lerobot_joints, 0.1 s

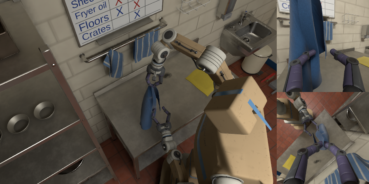R joints 158 -21 143 94 75 49 -137, 389 -226 1377, 10 14 -98, 99 -4 10, 0, tips 0 -5 146, 0 5 147. L joints 22 -5 -74 70 11 16 111, 341 -225 1127, 40 -90 18, -91 -41 0, 40, tips 0 29 146, 0 -28 147. Torso joints 694. Camera 298 440 2299, 14 -55 -83, -98 -20 -3
{"right_j1.pos": 157.7, "right_j2.pos": -20.8, "right_j3.pos": 143.3, "right_j4.pos": 94.0, "right_j5.pos": 75.2, "right_j6.pos": 49.0, "right_j7.pos": -137.4, "right_grip.pos": 0, "right_thumb_x.pos": 0.0, "right_thumb_y.pos": -5.3, "right_thumb_z.pos": 145.8, "right_index_x.pos": 0.0, "right_index_y.pos": 5.3, "right_index_z.pos": 147.3, "left_j1.pos": 22.1, "left_j2.pos": -5.4, "left_j3.pos": -74.3, "left_j4.pos": 70.3, "left_j5.pos": 10.9, "left_j6.pos": 15.6, "left_j7.pos": 111.2, "left_grip.pos": 32, "left_thumb_x.pos": 0.0, "left_thumb_y.pos": 28.7, "left_thumb_z.pos": 146.3, "left_index_x.pos": 0.0, "left_index_y.pos": -27.7, "left_index_z.pos": 146.6, "t1.pos": 694.2}

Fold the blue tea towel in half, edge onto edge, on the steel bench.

{"right_j1.pos": 157.7, "right_j2.pos": -20.8, "right_j3.pos": 143.3, "right_j4.pos": 94.0, "right_j5.pos": 75.3, "right_j6.pos": 49.0, "right_j7.pos": -137.5, "right_grip.pos": 0, "right_thumb_x.pos": 0.0, "right_thumb_y.pos": 21.8, "right_thumb_z.pos": 128.2, "right_index_x.pos": 0.0, "right_index_y.pos": -34.0, "right_index_z.pos": 118.2, "left_j1.pos": 22.1, "left_j2.pos": -5.4, "left_j3.pos": -74.3, "left_j4.pos": 70.3, "left_j5.pos": 10.9, "left_j6.pos": 15.6, "left_j7.pos": 111.2, "left_grip.pos": 32, "left_thumb_x.pos": 0.0, "left_thumb_y.pos": 28.9, "left_thumb_z.pos": 146.3, "left_index_x.pos": 0.0, "left_index_y.pos": -28.0, "left_index_z.pos": 146.7, "t1.pos": 694.2}
